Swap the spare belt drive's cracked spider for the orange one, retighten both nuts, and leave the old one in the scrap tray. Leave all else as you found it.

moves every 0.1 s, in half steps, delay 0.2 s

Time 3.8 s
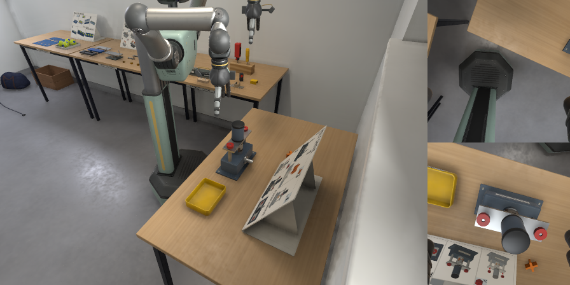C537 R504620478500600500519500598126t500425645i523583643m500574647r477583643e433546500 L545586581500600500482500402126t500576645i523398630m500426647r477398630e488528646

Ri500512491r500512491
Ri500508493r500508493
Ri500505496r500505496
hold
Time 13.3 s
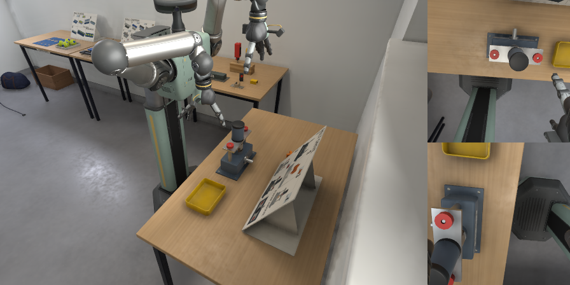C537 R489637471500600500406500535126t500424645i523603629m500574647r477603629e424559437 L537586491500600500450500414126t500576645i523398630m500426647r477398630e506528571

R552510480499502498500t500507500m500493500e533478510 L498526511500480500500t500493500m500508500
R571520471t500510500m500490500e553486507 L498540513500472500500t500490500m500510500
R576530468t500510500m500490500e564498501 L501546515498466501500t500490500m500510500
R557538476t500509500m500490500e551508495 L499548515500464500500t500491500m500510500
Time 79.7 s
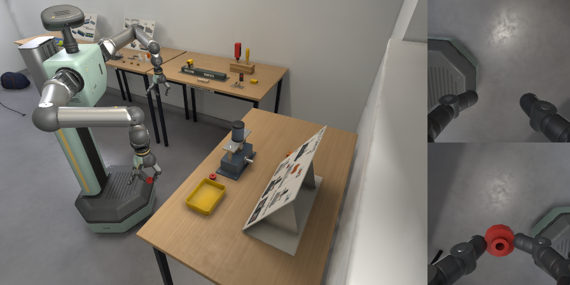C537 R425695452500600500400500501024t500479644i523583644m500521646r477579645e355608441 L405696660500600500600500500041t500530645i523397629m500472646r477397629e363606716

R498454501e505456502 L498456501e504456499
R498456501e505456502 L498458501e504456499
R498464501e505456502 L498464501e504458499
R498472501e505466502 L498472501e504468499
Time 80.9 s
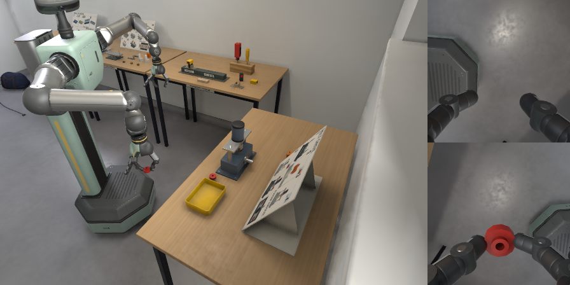C537 R425682452500600500400500501024t500479644i523583644m500521646r477579645e355593441 L405683660500600500600500500041t500530645i523397629m500472646r477397629e364592716

R493426528517508507500e506450511 L498434494485506494500t500499500i500500499m500501500r500500499
R489420542527512512500e512438517 L499434490475510489500i500499499m500499500r500499499
R487420555530512513500e511438519 L497436486470512487500
R487424568530512513500e511446519 L498434482468514488500
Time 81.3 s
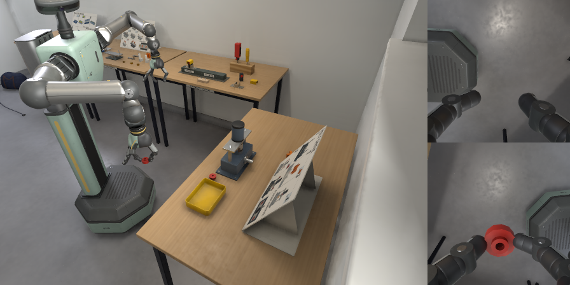C537 R424668458496599512400495506024t500479644i523583644m500521646r477579645e355585443 L405670658504599489600495496037t500529645i523398629m500474646r477398629e354590720

R486430577532512512500e510460516 L501436478469514490500
R488436580532512514500e506472513 L502438474471512489500
R489444584530512513500e507486508 L500442470470512487500
R487448591527512512500e503500501 L501444466468512488500
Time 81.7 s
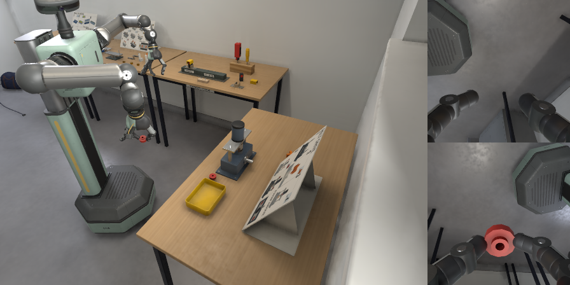C537 R421652475489593536402484513024t500479644i523583644m500521646r477579645e355575446 L405655653511593466598484488039t500529645i523397629m500472646r477397629e342594724

R484448594527510512500e497506497 L500444464468512488500
R483450593529510511500e496510495 L499448460468512488500
R485454596529510511500e493516492 L500452456470514487500
R485458596527510512500 L501454453470514487500
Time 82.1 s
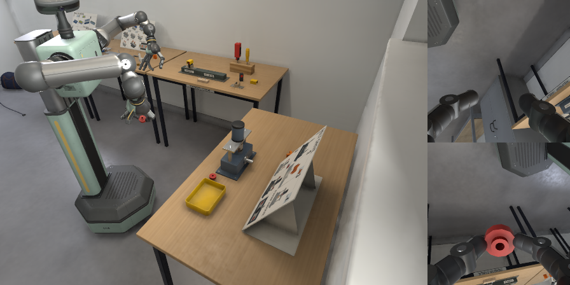C537 R419641495485583554405472516024t500479644i523583644m500521646r477579645e354576445 L406643644515581444595472485039t500529645i523397629m500472646r477397629e334599726

R485464596527510510500 L500458451468512488500
R483466599527512510500 L500460451468512488500
R483468599529512509500 L500462451468512488500
R485470598529512509500 L500464451468512488500
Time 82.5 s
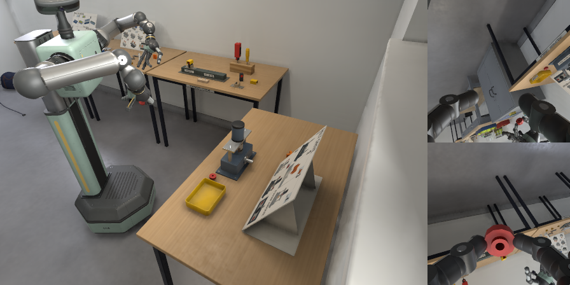C537 R416632517484569570410461517024t500479644i523583644m500521646r477579645e352582442 L406634633516565426590459483039t500529645i523397629m500472646r477397629e331601726

R484468601529512511500e493532492 L501464449468512488500
R483468603529512511500e496526493 L503466448468512486500
R483472603531512510500e501526496 L502472451468512486500
R483476603531514510500 L501476453468512488500
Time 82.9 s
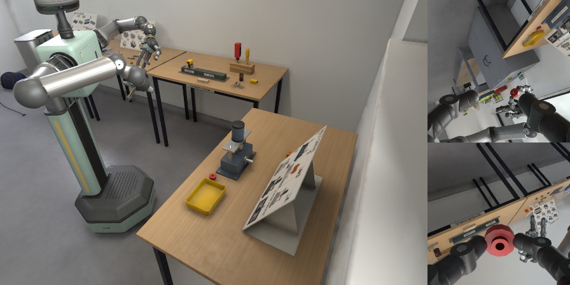C537 R412625540485553583415451516024t500479644i523583644m500521646r477579645e351588440 L407625621513545411584447486039t500529645i523397629m500472646r477397629e330602726

R485476603534514512500 L502476451468514488500
R487478598536514511500 L502480451468512488500
R489482591536516513500 L502484451468512488500
R490484582536516513500 L501486455470512487500
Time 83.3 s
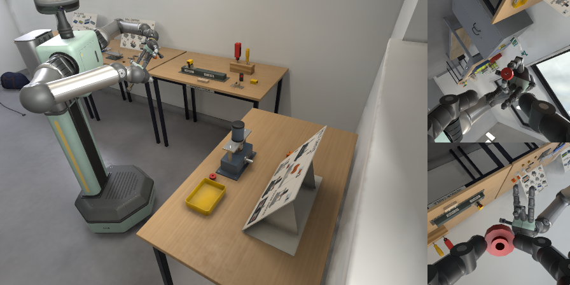C537 R409620562489531594421440511024t500479644i523583644m500521646r477579645e355593441 L408620610507522403577437491039t500529645i523397629m500472646r477397629e336601726

R491488566534514512500e532524512 L500486456473510488500
R494492551531514510500e527520512 L499488454478508491500
R498496530524512509500e520522508 L498492458488504496500e550488485
R497498516515508507500 L498494465
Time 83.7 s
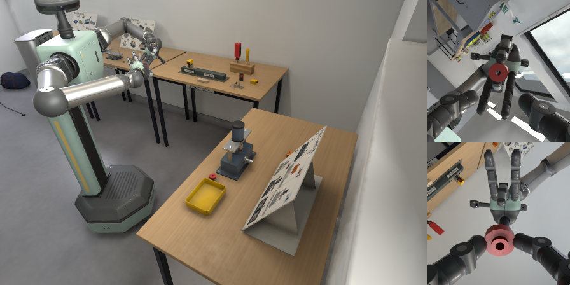C537 R408617577497508600427431503024t500479644i523583644m500521646r477579645e362598444 L408617600500502400571430499039t500529645i523397629m500472646r477397629e348600723

L497494478
R498500501
R498498501502500499500
hold
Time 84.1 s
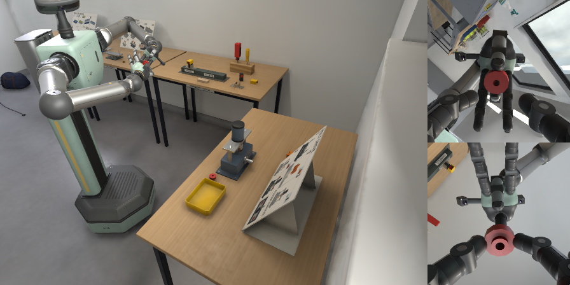C537 R408617579500501600430429501024t500479644i523583644m500521646r477579645e363601444 L408616595499500400571430499039t500529645i523397629m500472646r477397629e353598722

hold
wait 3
R496500499
L497500499
hold
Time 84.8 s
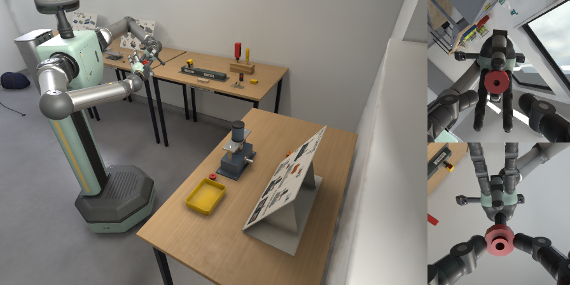C537 R408617580500500600430429500024t500479644i523583644m500521646r477579645e363601444 L408616595499500400571430499039t500529645i523397629m500472646r477397629e352598722

hold
hold
B501500499
B505501497
L497498499 B511502494
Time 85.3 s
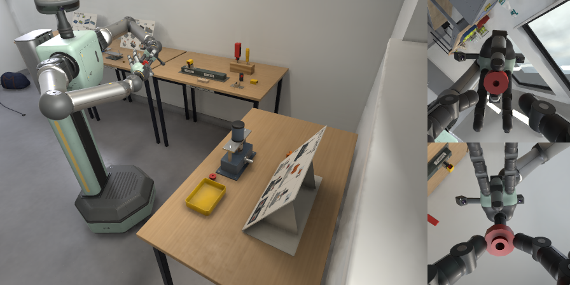C537 R408617579500500600430429500024t500479644i523583644m500521646r477579645e363601444 L408616595499500400571430499039t500529645i523397629m500472646r477397629e353598722

B518504491
B523505489
R501500502 B529506486
B533506483
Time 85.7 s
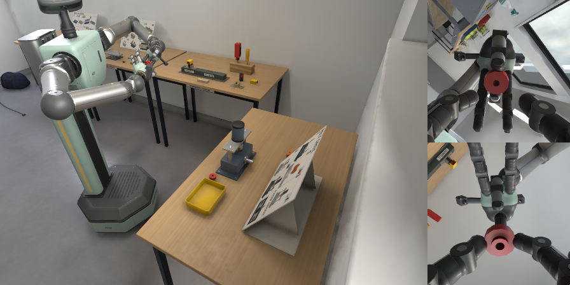C537 R415617578503500600430429502024t500479644i523583644m500521646r477579645e367601444 L416616593497500400571430498039t500529645i523397629m500472646r477397629e364598722

B538507480
B543508477
B548508475
B552509474
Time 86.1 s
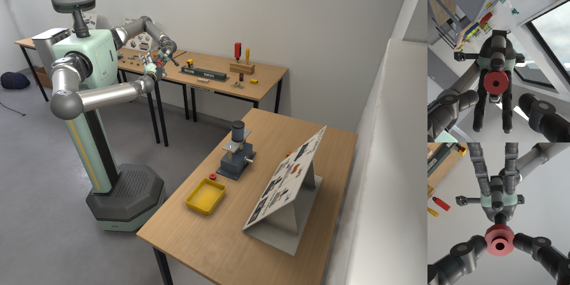C537 R431617575509500600430429506024t500479644i523583644m500521646r477579645e375601444 L432616590491500400571430493039t500529645i523397629m500472646r477397629e388598721

B554510473
B557510471
B559510469
B560510469
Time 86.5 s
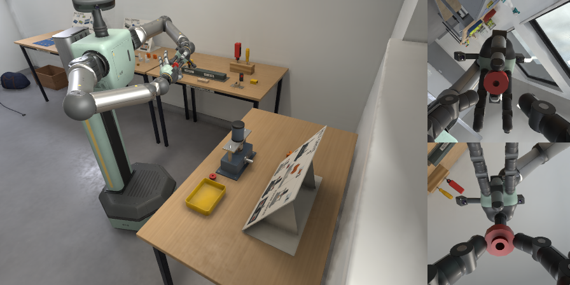C537 R454617568517500598431429512024t500479644i523583644m500521646r477579645e387601442 L457616583482500402570430487039t500529645i523397629m500472646r477397629e424598717

B562511468
B564511467
B562511468
B563511468
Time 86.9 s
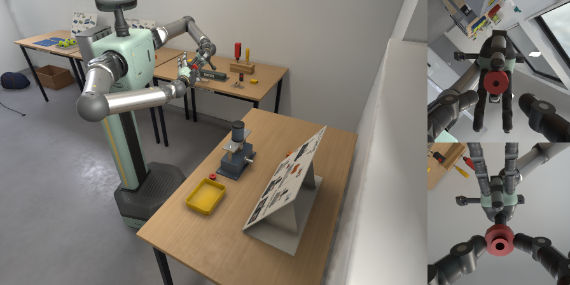C537 R480617557527500596432429519024t500479644i523583644m500521646r477579645e400601439 L484616572473500404569430481039t500529645i523397629m500472646r477397629e464598709

B560511469
B559510469
B557510471
B554510473
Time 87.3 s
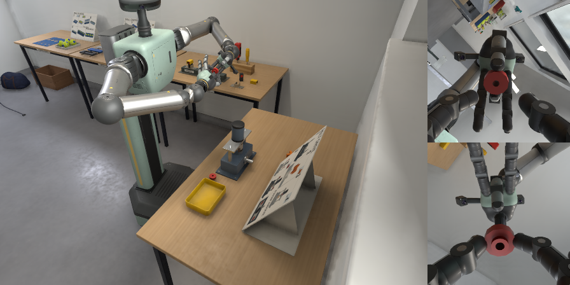C537 R504617544536500593435429526024t500479644i523583644m500521646r477579645e413601434 L510616558463500407566430474039t500529645i523397629m500472646r477397629e503598697

B551509474
B547508475
B543508477
B540507479
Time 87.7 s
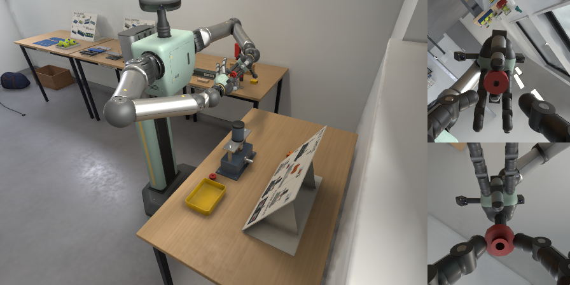C537 R524617532544500590437429531024t500479644i523583644m500521646r477579645e424601429 L530616545456500410564430469039t500529645i523397629m500472646r477397629e535598684

B534506483
B529506485
B524505488
B518503491
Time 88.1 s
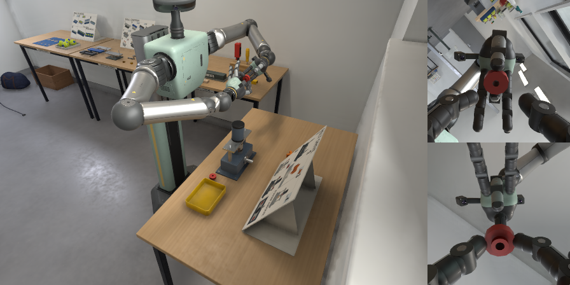C537 R536617522549500587439429534024t500479644i523583644m500521646r477579645e431601425 L544616535451500413562430465039t500529645i523397629m500472646r477397629e556598673

B512502493
B506502496
hold
hold
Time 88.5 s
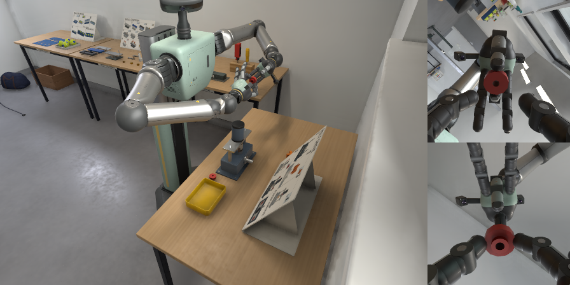C537 R540617518551500586439429536024t500479644i523583644m500521646r477579645e433601424 L548616531449500414561430464039t500529645i523397629m500472646r477397629e564598669

hold
hold
hold
L490500489
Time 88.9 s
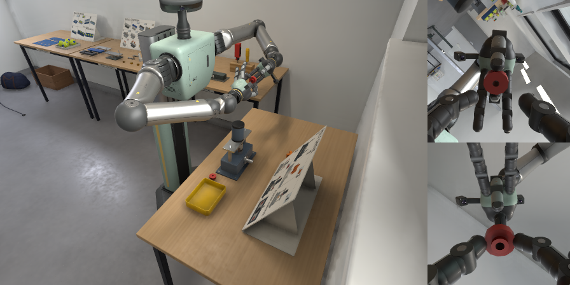C537 R540617519551500586439429536024t500479644i523583644m500521646r477579645e433601424 L548616532449500414561430464039t500529645i523397629m500472646r477397629e564598669

L480500477
L473500471
L476500472
L481500475
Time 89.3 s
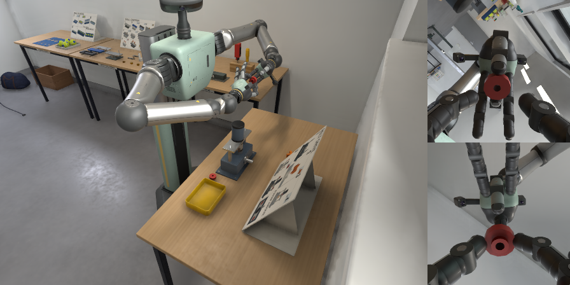C537 R540617518551500586439429536024t500479644i523583644m500521646r477579645e433601424 L545617527449500414561430464039t500529645i523397629m500472646r477397629e567597665

L485500480
L488498489
hold
hold
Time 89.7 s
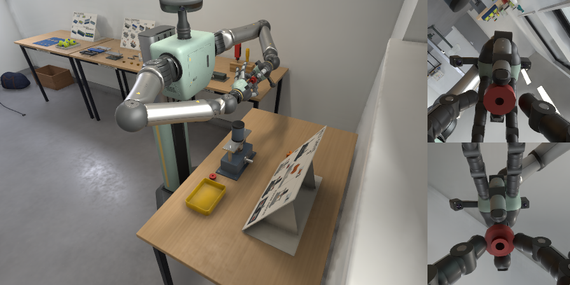C537 R540617518551500586439429536024t500479644i523583644m500521646r477579645e433601424 L542617523449500414561430464039t500529645i523397629m500472646r477397629e570597661

hold
L498500501t500499500m500501500
Lt500495500m500505500
Lm500508500
Lm500504500
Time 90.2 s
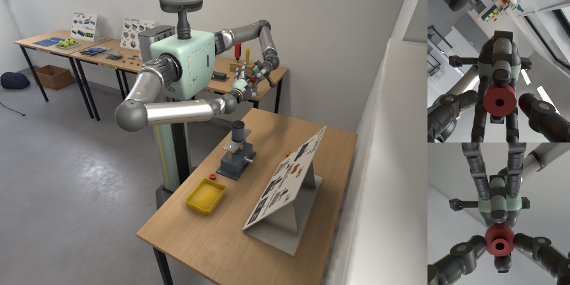C537 R540617518551500586439429536024t500479644i523583644m500521646r477579645e433601424 L542617523449500414561430464037t500528645i523397629m500474646r477397629e570597661

Lt500496500m500504500
Lt500500501m500501500
Lt500491497i500503503m500515495r500503503
Lt500481493i500506505m500529488r500506505
Lt500474489i500506505m500536481r500506505
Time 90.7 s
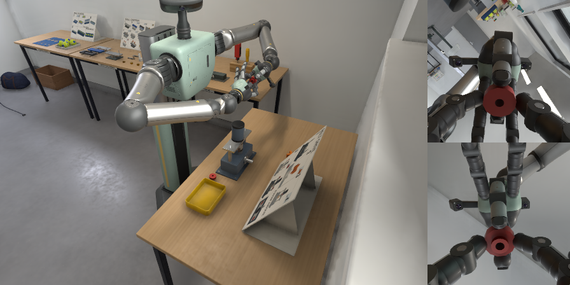C537 R540617518551500586439429536024t500479644i523583644m500521646r477579645e433601424 L542617523449500414561430464029t500525645i523397629m500478646r477397629e570597661

Li500506505r500506505
Lt500474489i500506505m500536481r500506505
Li500507505r500507505
Li500507505r500507505
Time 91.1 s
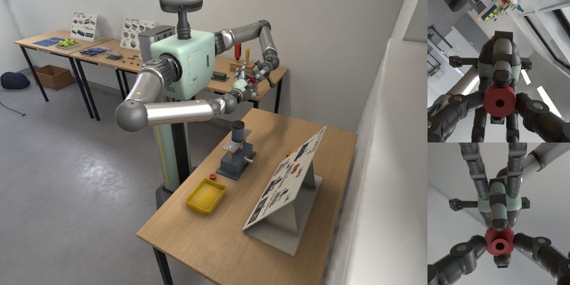C537 R540617518551500586439429536024t500479644i523583644m500521646r477579645e433601424 L542617523449500414561430464024t500523644i523404634m500481646r477404634e570597661

Rt500519492i500505497m500471488r500499500 Li500507504r500507504
Rt500507498i500502499m500490497 Li500507504r500507504
R499498503t500499500i500499500m500500501r500501500
Ri500499501m500500499r500501500 Li500506503r500506503
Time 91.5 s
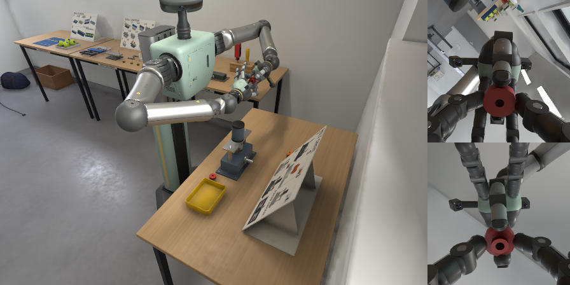C537 R540617518551500586439429536025t500479644i523584643m500522646r477578645e433601424 L542617523449500414561430464024t500523644i523412640m500481646r477412640e570597661

R498498501t500499500m500500499
Rt500499500m500500499 Li500505502r500505502
Rt500496500i500504497m500502500r500505497 Li500504502r500504502
Rt500493500i500509494m500506500r500511494
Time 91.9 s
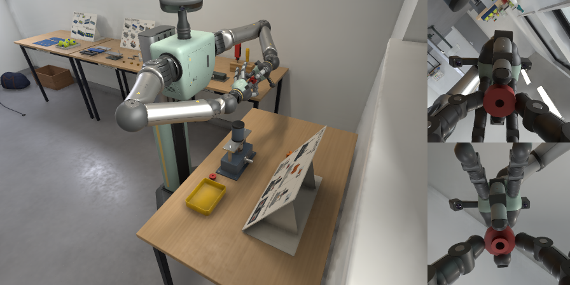C537 R540617518551500586439429536029t500477644i523583643m500524646r477579645e433601424 L542617523449500414561430464024t500523644i523419644m500481646r477419644e570597661

Rt500493500i500514491r500514492
Ri500512492m500503500r500513491
R490500491i500508493r500513491 L499498503
R476500466i500505495r500510493 L501498504
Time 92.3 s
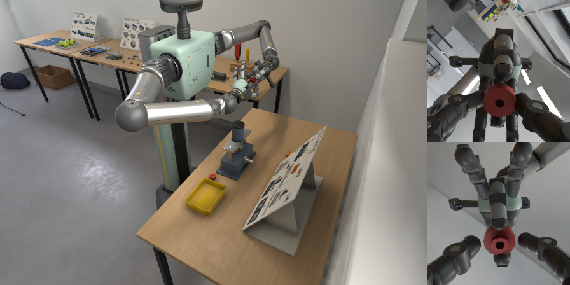C537 R540617518551500586439429536040t500471644i523594636m500529646r477590639e433601424 L542617523449500414561430464024t500523644i523422645m500481646r477422645e570597661

R464498445496498499500i500505495r500506495 L504498511502500499500
R456500435487494500500 L510500522506498498500
R456502435478492503500 L515504531513496495500
R463504443470490504500r500501499 L515508531523494494500
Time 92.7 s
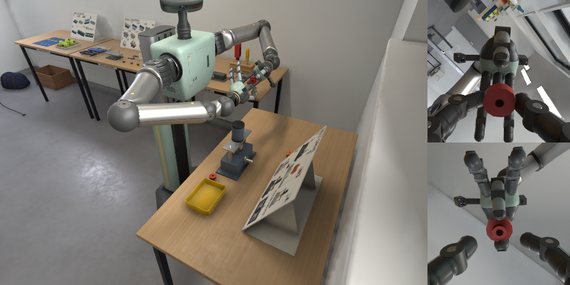C537 R535617509550502587439430537042t500469644i523601630m500529646r477601630e421601426 L543617524449501414561430463024t500523644i523422645m500481646r477422645e568597664

R467504446468486505500 L515512525532490493500
R467506446466486505500 L513516519533490493500
R467508446466486505500 L509522514533490493500
R467510448466486505500 L505524509533490491500e501472491
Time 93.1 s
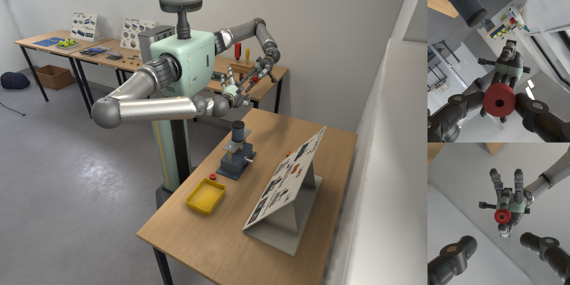C537 R526619496542523588438437546042t500469644i523602629m500529646r477602629e413598428 L547620530455520413561435454024t500523644i523422645m500481646r477422645e563595670

R465512448466486505500 L504528505535490490500e509462482
R466514450466486505500 L501532502533490493500
R466516450464486506500e520466497 L499534498533490493500
R467518452464486506500e520460497 L500538494533490491500
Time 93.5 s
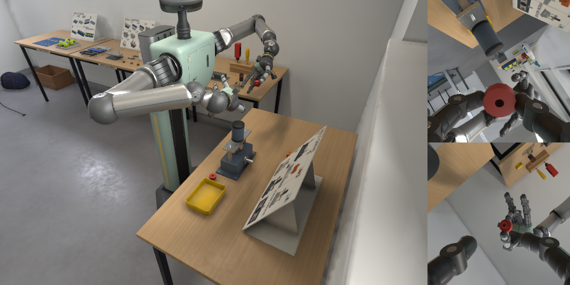C537 R519622484533545583435447555042t500469644i523602629m500529646r477602629e413594428 L548626532464544418561445443024t500523644i523422645m500481646r477422645e564588667

R467518454464486506500 L499540490533490491500
R468518456464486506500 L496544489535490492500
R469520460464486506500 L494546487535488492500
R472522463464486506500 L493548486533488491500
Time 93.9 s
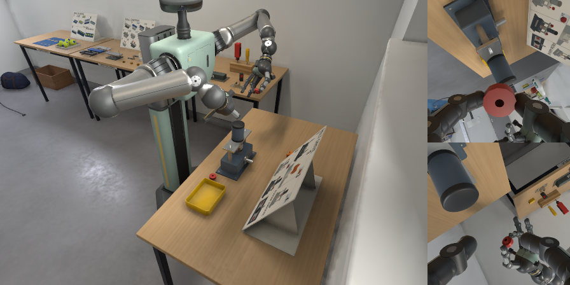C537 R511627473523566571431460560042t500469644i523602629m500529646r477602629e417588428 L549636530472565429563457435024t500522644i523422645m500481646r477422645e570578655

R474522467464486506500e520460504 L490550484533490491500e521446402
R474524469464486506500e515456507 L490552482533490493500e517446389
R476526472466486505500e513460508 L490554482533490493500
R478526474466486505500e513464508 L490556482533490493500
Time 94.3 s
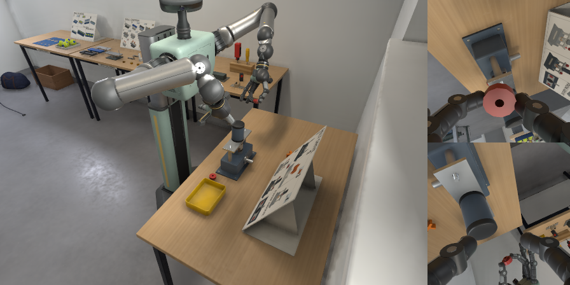C537 R505633464514583554426473562042t500469644i523602629m500529646r477602629e420580429 L547648527482583447566470431024t500522644i523422645m500481646r477422645e574567634

R480528477463486504500e512462511 L492558482533490491500
R483530481465488504500e514466510 L491560480533490491500
R486532484468488505500 L489560481531490491500
R485532488466488505500 L492558482531490491500
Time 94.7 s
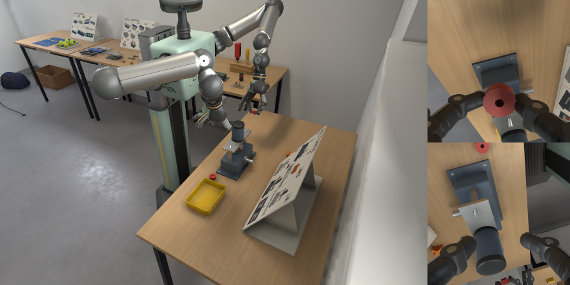C537 R501639458507595532421486559042t500469644i523602629m500529646r477602629e421573431 L546661523491595469570484430024t500522644i523422645m500481646r477422645e574561607

R489532491466488505500 L492560484532490493500
R492532496470488504500 L493562486530490494500
R494530500478492503500 L494570487523492494500
R496530501487496500500 L494580487e485546427
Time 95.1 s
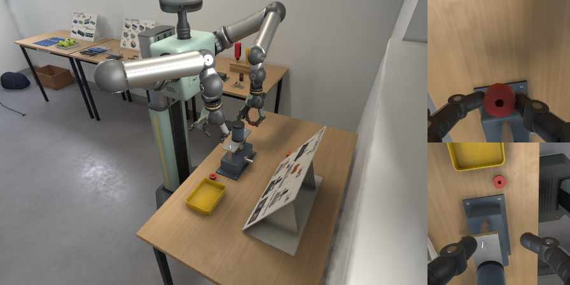C537 R498647454501600508416497554042t500469644i523602629m500529646r477602629e426570431 L544675519497600492575497433024t500522644i523422645m500481646r477422645e570565581

R496524501496498499500 L495576491
R497510503 L497552499
L498536505
L498526505
